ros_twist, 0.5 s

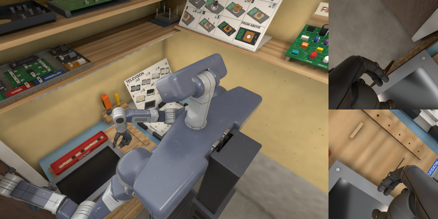R 451 112 925, 0 66 -75, 0 -75 -66, 34, tips 15 22 124, 23 71 126, 6 71 126, -10 40 66, -22 39 59. L 452 495 939, 0 -66 -75, -2 -75 66, 34, tips 15 -22 125, 23 -71 126, 6 -71 125, -10 -40 66, -22 -40 59. Base. Camera -152 334 1828, 49 -50 -72, -72 -70 -1

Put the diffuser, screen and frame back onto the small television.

right_twist: {linear: {x: 0.000, y: 0.000, z: 0.000}, angular: {x: 0.00, y: 0.00, z: 0.00}}
right_gripper: {position: 0.034}
right_thumb: {thumb_x: 0.000, thumb_y: 0.000, thumb_z: 0.000}
right_index: {index_x: 0.000, index_y: 0.000, index_z: 0.000}
right_middle: {middle_x: 0.000, middle_y: 0.000, middle_z: 0.000}
right_ring: {ring_x: 0.000, ring_y: 0.000, ring_z: 0.000}
right_little: {little_x: 0.000, little_y: 0.000, little_z: 0.000}
left_twist: {linear: {x: -0.001, y: 0.003, z: -0.021}, angular: {x: -0.01, y: 0.02, z: 0.02}}
left_gripper: {position: 0.034}
left_thumb: {thumb_x: 0.000, thumb_y: 0.000, thumb_z: 0.000}
left_index: {index_x: 0.000, index_y: 0.000, index_z: 0.000}
left_middle: {middle_x: 0.000, middle_y: 0.000, middle_z: 0.000}
left_ring: {ring_x: 0.000, ring_y: 0.000, ring_z: 0.000}
left_little: {little_x: 0.000, little_y: 0.000, little_z: 0.000}
cmd_vel: {linear: {x: 0.000, y: 0.000}, angular: {z: 0.000}}
